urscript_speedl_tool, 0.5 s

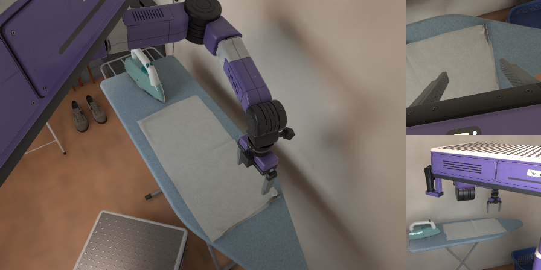R 143 798 458, 1 100 0, 52 0 -86, 110. Camera 1814, -1 79 61, 100 1 0

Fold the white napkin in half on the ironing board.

speedl(in_tool([-0.042, -0.044, -0.045, 0.00, 0.00, 0.00]), a=5)
rq_move(0)
